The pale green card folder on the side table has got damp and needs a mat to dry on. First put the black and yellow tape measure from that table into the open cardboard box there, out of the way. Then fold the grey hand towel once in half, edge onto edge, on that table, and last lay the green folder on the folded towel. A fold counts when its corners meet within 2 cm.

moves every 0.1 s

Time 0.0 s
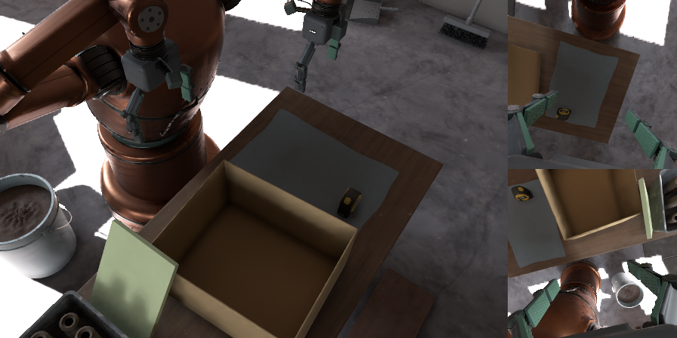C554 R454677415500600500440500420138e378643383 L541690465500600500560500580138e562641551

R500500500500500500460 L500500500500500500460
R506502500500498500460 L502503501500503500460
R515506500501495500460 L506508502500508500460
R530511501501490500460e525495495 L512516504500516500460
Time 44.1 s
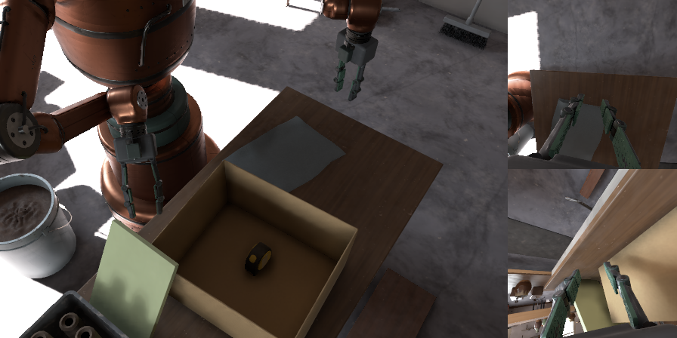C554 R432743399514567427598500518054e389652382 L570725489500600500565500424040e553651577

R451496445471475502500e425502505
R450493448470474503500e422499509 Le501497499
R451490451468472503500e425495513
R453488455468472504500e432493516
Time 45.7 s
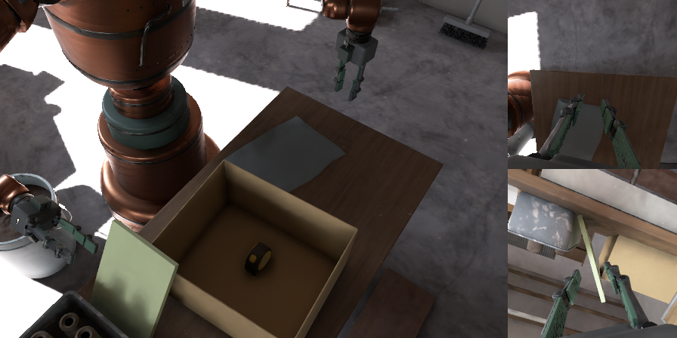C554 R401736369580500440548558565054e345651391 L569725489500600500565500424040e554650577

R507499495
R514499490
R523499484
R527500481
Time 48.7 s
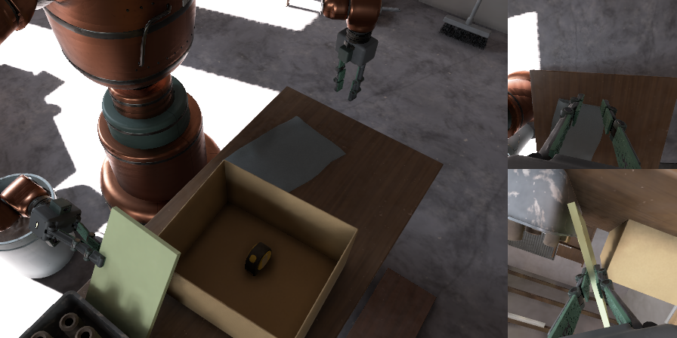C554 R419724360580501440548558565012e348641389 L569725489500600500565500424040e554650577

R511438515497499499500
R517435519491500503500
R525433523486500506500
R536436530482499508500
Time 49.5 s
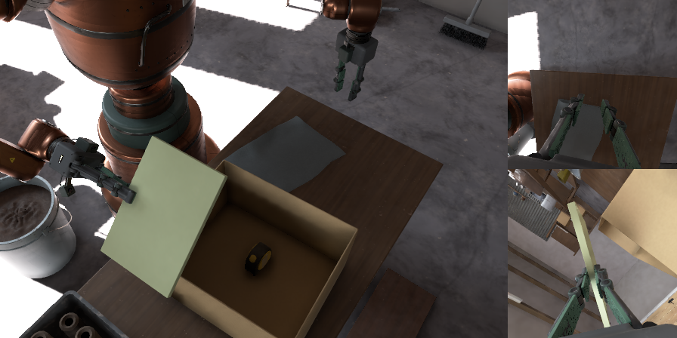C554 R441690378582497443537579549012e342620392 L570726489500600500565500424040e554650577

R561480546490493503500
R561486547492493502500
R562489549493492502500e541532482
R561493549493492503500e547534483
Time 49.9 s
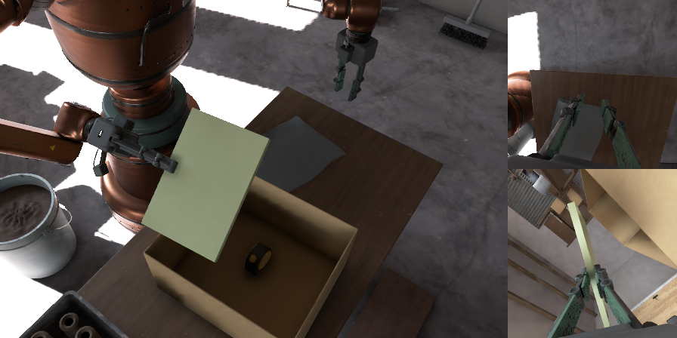C554 R461685392586496449530584545012e352629387 L569725489500600500565500424040e554650577

R561495550494492503500e550534484
R560497551494492504500e555536488
R559498552495492504500e558535491
R558500554496493505500e561534493
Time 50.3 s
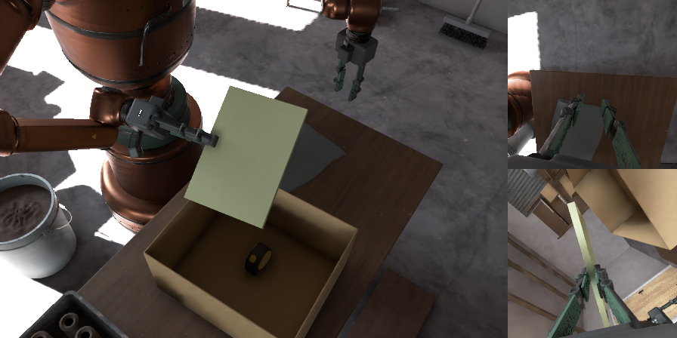C554 R481684408590497457523588541012e369640382 L570725489500600500565500424040e554650577

R557502555496493506500e565533498
R555505556497494508500e568532502
R554508556497494510500e570529507
R551512557499496513500e574528513
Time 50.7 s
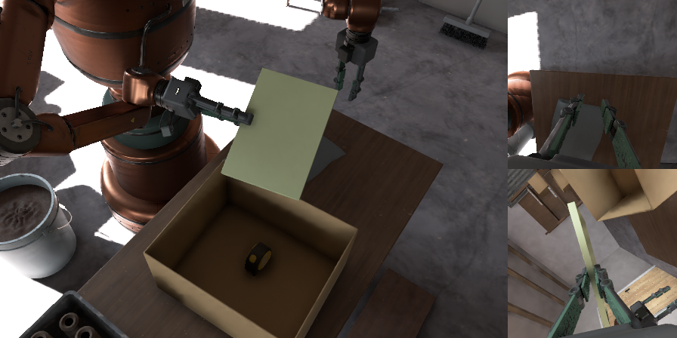C554 R499686425593505462511591540012e390650382 L570726489500600500565500424040e554650577

R549517558501497516500e577527520
R544527559503500520500e580528526
R540536558505502524500e581527535
R534545558506506528500
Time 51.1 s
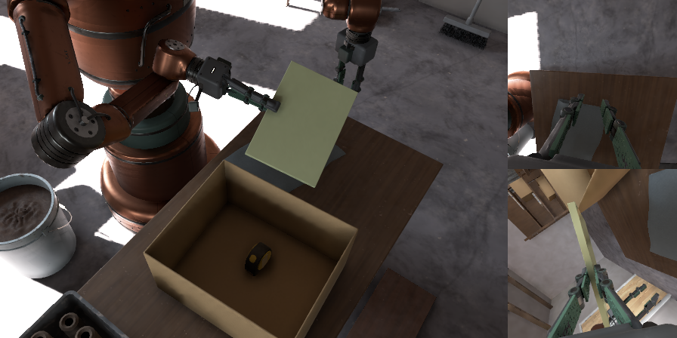C554 R514695443588528462491590543012e416659389 L570726489500600500565500424040e554650577

R528551556506508532500
R520555551505512535500
R513557544504514537500e568518559
R506550532502515535500e561501552
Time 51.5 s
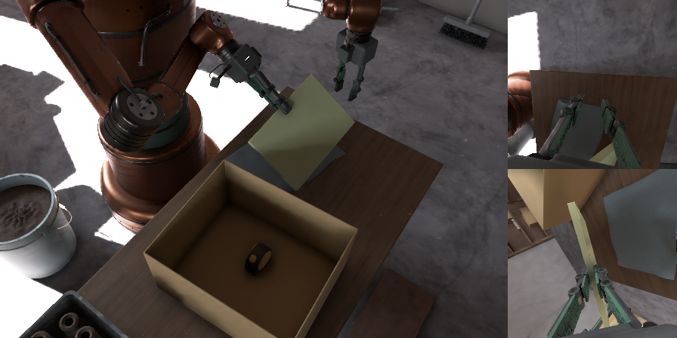C554 R521713458565561454464577552012e440668405 L570726489500600500565500424040e554650577

R501541520501514530500e552485541
R498532509500511520500e537478527
R497527502500507512500e523480515
R498524500e512489508
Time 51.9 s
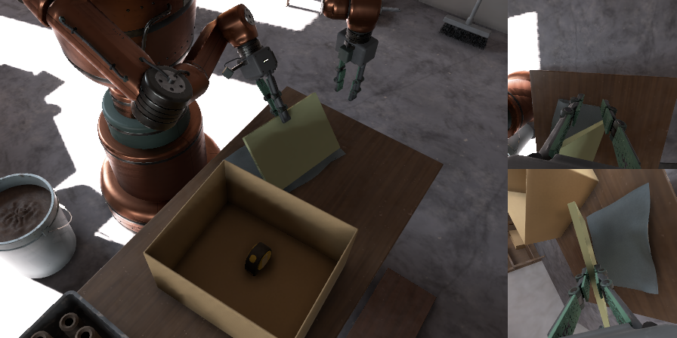C554 R521724462543574448454568557012e455663416 L570725489500600500565500424040e554650577

R499521499
R500515500
hold
hold
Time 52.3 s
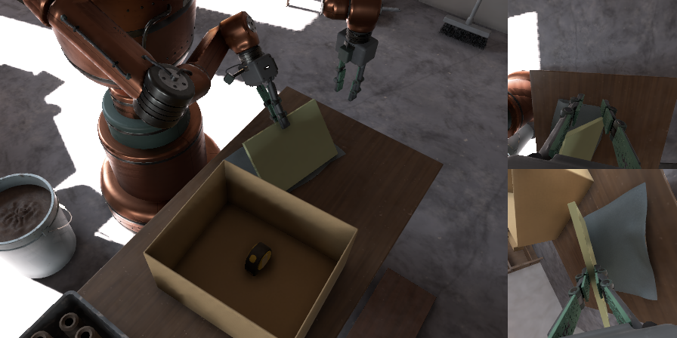C554 R521729462542574448453567558012e456663417 L570726489500600500565500424040e554650577

R499500500
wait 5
R499499500
hold
hold
R499500500500500500532
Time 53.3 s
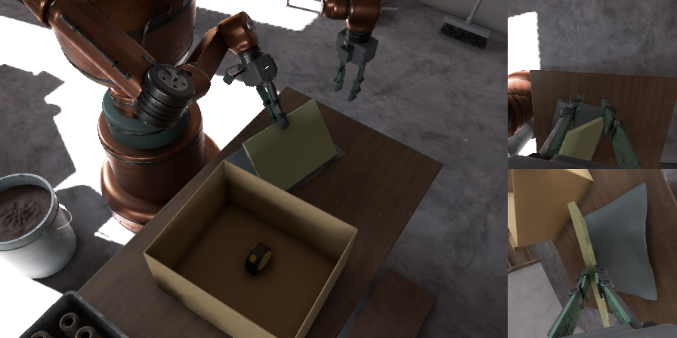C554 R521729462542574448453567558012e456663417 L570725489500600500565500424040e554650577

hold
hold
hold
hold
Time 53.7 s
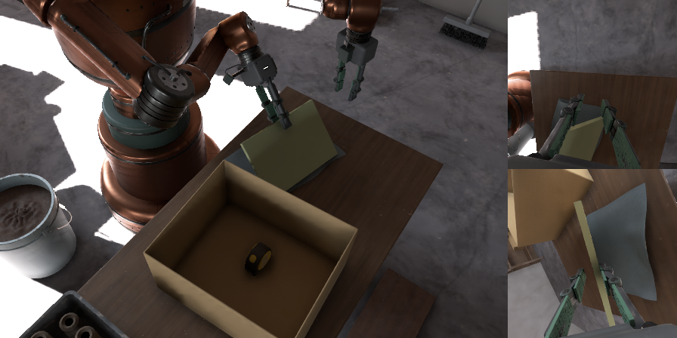C554 R521729462542574448453567558038e456663417 L570725489500600500565500424040e554650577

hold
hold
hold
R498504502
R495512506
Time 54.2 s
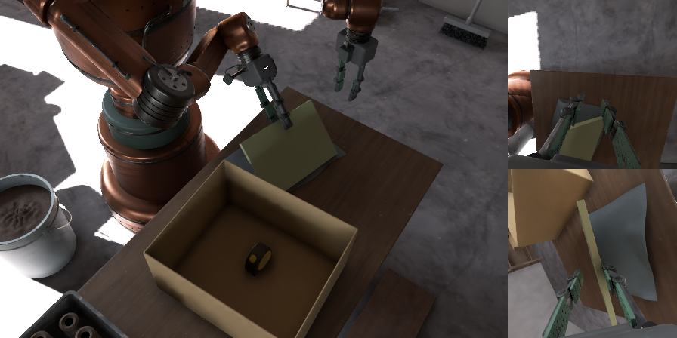C554 R521730462542574448453567558044e456663417 L570725489500600500565500424040e554650577

R491522510
R488529514
R487534516
R487536516
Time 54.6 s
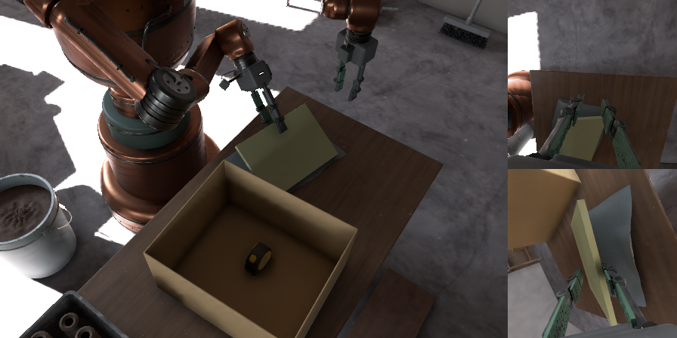C554 R518739466542574448453567558044e456668420 L570725489500600500565500424040e554650577

R488537514
R490535511
R491531510
R491523510
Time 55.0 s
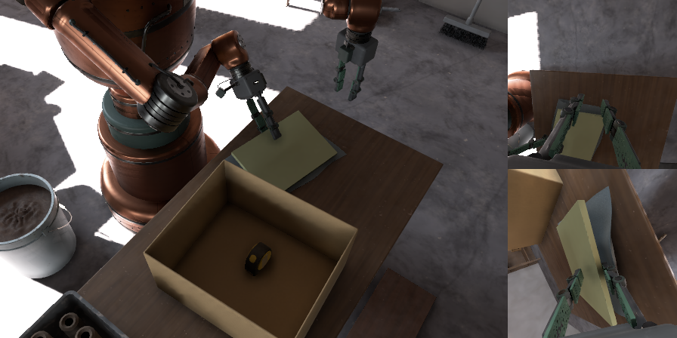C554 R514750470542574448453567557044e455675425 L570725489500600500565500424040e554650577

R490515512
R488507514
R488494515
R488479514
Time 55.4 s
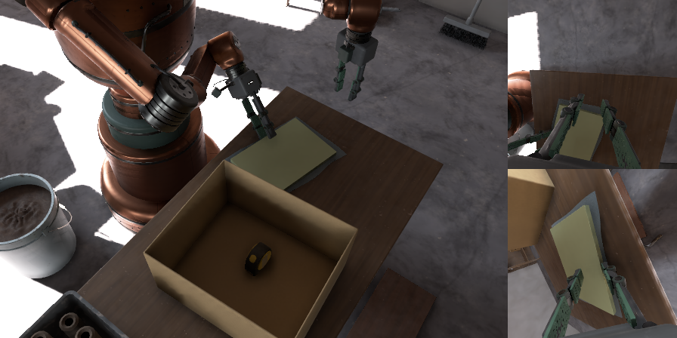C554 R511752474542574448453567558044e455678428 L570725489500600500565500424040e554650577

R491462512e504493500
R494449508e511478496
R496441504e521457495
R498437502e531435496
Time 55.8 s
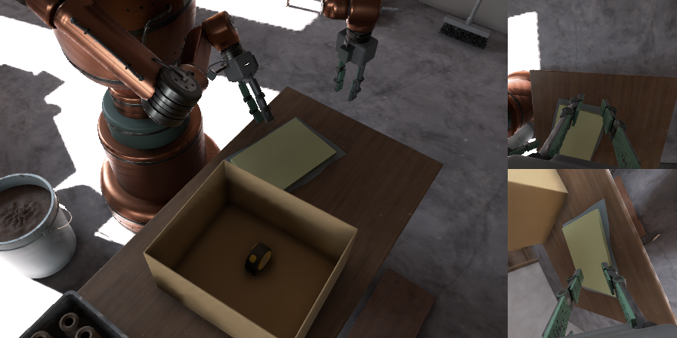C554 R509736477543574449453567558044e458672427 L570725489500600500565500424040e554650577

R499440501e532424499
R500446500e529423502
R499456499e522431504
R499466499e517441506
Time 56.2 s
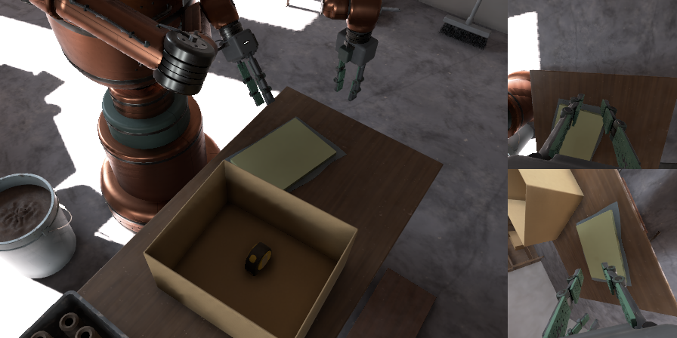C554 R509720477543574448453567557044e467649426 L570726489500600500565500424040e554650577

R499478500e511457506
R500487500e506475504
Re503488503
R500498499
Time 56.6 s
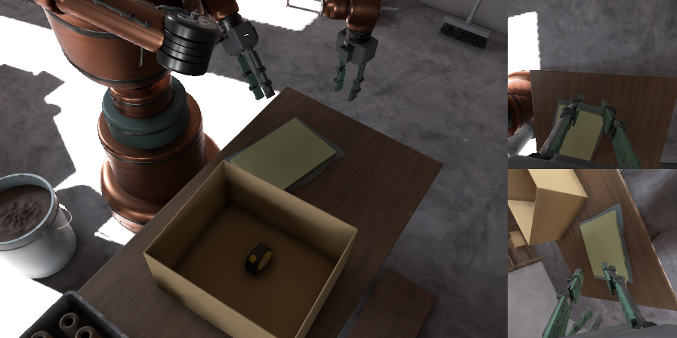C554 R509715477543574448453567558044e470638427 L570725489500600500565500424040e554650577

hold
hold
hold
hold
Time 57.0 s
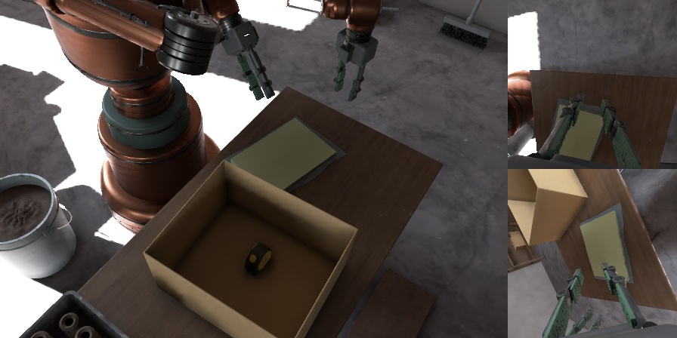C554 R509715477542574448453567558044e470637427 L570725489500600500565500424040e554650577

hold
hold
hold
hold
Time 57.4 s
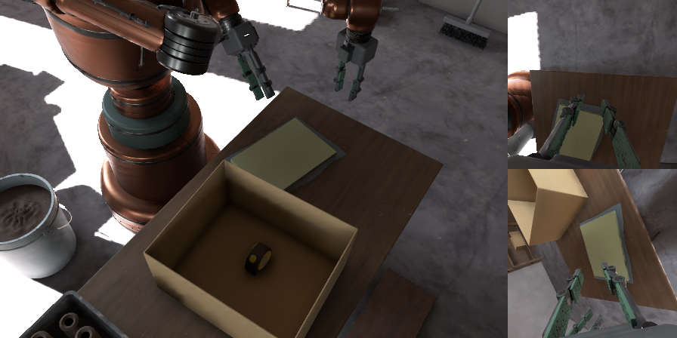C554 R509715477542574448453567558044e470637427 L570725489500600500565500424040e554650577

done
